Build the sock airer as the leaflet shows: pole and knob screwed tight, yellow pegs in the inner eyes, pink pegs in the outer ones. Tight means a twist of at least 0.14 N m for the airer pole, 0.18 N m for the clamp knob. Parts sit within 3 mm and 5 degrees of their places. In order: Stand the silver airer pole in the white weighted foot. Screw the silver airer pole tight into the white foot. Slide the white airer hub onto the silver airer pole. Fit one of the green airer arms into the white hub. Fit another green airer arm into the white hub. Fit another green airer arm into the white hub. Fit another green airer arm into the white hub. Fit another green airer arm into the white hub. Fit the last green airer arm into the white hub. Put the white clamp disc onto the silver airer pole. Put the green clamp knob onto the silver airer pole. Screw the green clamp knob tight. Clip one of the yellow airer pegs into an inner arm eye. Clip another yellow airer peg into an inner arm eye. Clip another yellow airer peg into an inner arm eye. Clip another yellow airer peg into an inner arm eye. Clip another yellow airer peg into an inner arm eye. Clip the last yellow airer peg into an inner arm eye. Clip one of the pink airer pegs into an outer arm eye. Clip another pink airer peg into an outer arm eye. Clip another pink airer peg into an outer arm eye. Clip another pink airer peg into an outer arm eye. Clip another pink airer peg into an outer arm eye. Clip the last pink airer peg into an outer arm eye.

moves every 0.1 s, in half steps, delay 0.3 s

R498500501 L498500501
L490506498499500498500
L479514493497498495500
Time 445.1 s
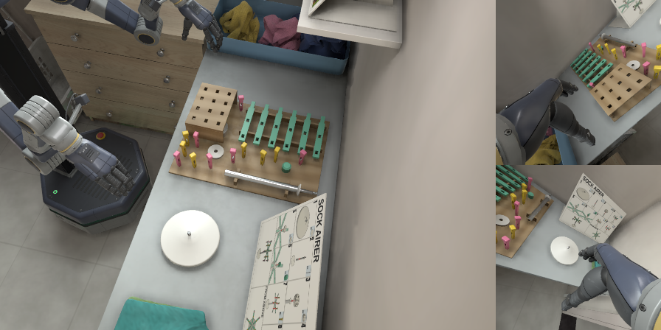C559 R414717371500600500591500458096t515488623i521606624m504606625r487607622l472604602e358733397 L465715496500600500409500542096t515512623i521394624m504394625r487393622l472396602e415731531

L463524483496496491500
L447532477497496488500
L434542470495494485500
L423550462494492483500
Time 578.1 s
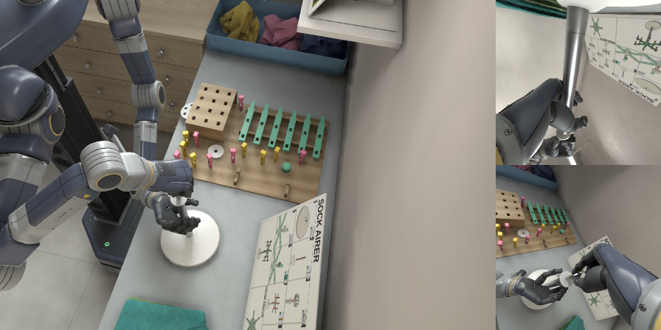C559 R462694350499600501590501543000t508537624i519552626m507545570r490541563l478540556e381678300 L469728350575434494495485599030t515475624i521431625m504431625r487431622l473428609e425732453

Rt509496501i498506501
Rt508494500i498508500
Rt502496500i501504500
R499502502t495499500i505501500
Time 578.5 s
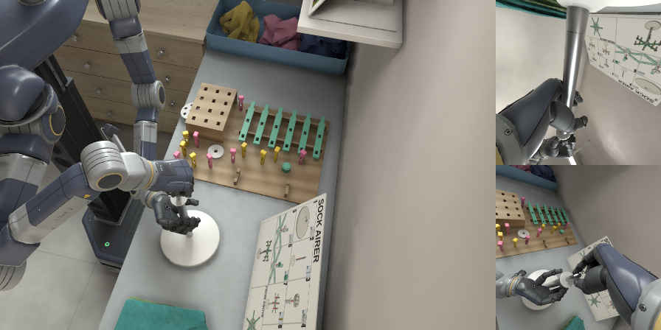C559 R462694350499600501590500543000t510535624i517555626m507545570r490541563l478540556e382678301 L469728350575434494495485599030t515475624i521431625m504431625r487431622l473428609e425732453

Rt490503500i508498500
Rt489506500i509495500
Rt494507500i505494500
Rt503509499i500491498
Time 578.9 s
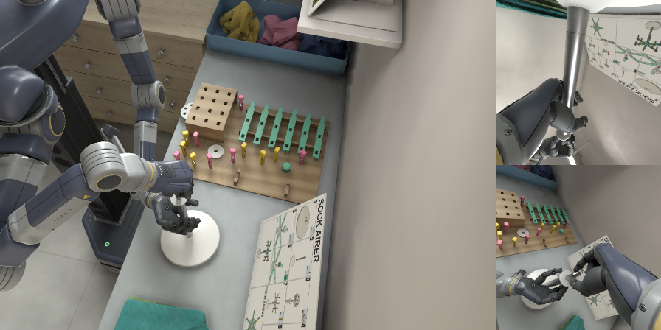C559 R462694350499600500590501543007t512531624i519560626m507545570r490541563l478540556e381678300 L469728350575434494495485599030t515475624i521431625m504431625r487431622l473428609e425732453

Rt510512498i495487496
Rt512513497i494486495
Rt512507499i496491497
Rt512508498
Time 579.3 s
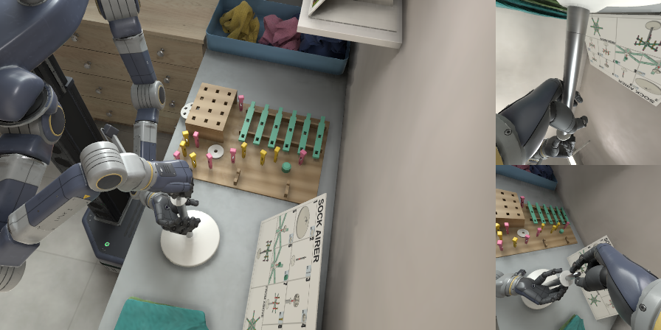C559 R462694350499600500590501543000t506539624i525552625m507545570r490541563l478540556e381678300 L469728350575434494495485599030t515475624i521431625m504431625r487431622l473428609e425732453

Rt513509497i498491496
Rt512510496i497490495
Rt513511496i497489495
Rt512512496
R499502498500500500500t513513495i498489495
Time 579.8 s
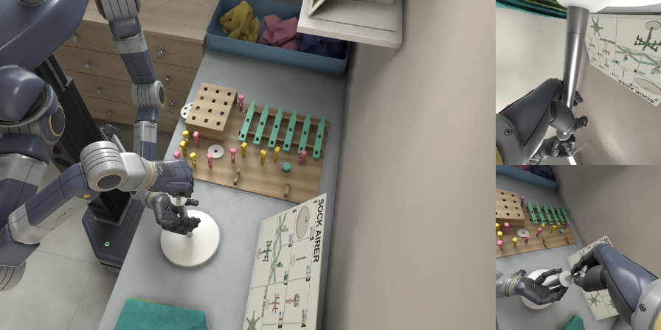C559 R462694350499600500590501543000t508539624i522551626m507545570r490541563l478540556e381678300 L469728350575434494495485599030t515475624i521431625m504431625r487431622l473428609e425732453

Rt513514495i499488495
hold
Rt510497501i498506501
Rt510494501i497510501
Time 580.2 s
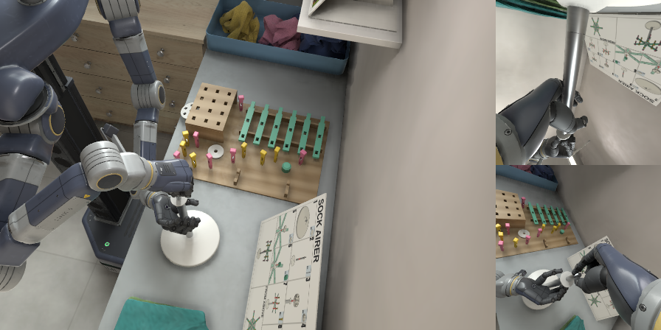C559 R462694350499600501590501544000t506537623i518551625m507545570r490541563l478540556e382678300 L469728350575434494495485599030t515475624i521431625m504431625r487431622l473428609e425732453

Rt508494501
Rt498497500i502504500
Rt492501500i507499500
Rt490504500i510496500
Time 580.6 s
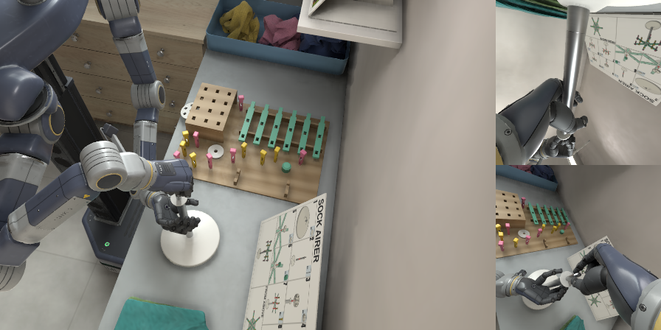C559 R462694350499600501590501543004t515533624i516558626m507545570r490541563l478540556e382678300 L469727350575434494495485599030t515475624i521431625m504431625r487431622l473428609e425732453

Rt492506500i507495500
Rt499508499i502493499
Rt507511498i496489497
Rt511513497i494485495
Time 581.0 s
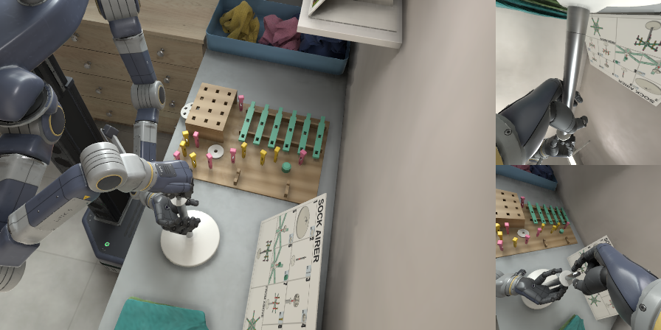C559 R462694350499600501590501543003t506533624i525557626m507545570r490541563l478540556e381678300 L469728350575434494495485599030t515475624i521431625m504431625r487431622l473428609e425732453

Rt512507499i495490497
R499502502
Rt512508498
Rt512510497i498491496
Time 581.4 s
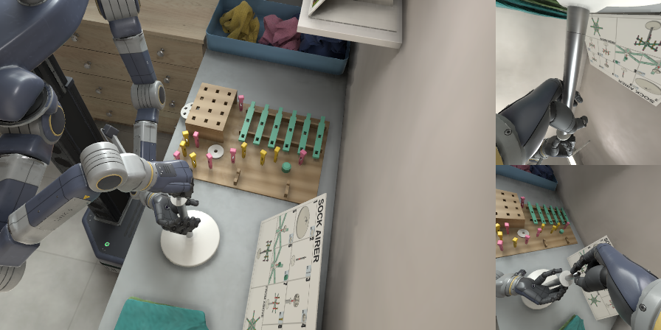C559 R462694350499600501590501543000t507540624i523551626m507545570r490541563l478540556e381678300 L469728350575434494495485599030t515475624i521431625m504431625r487431622l473428609e425732453

Rt512511496i498490495
Rt513512496i498489495
Rt513512495
Rt513513495i499488495
Ri499487495
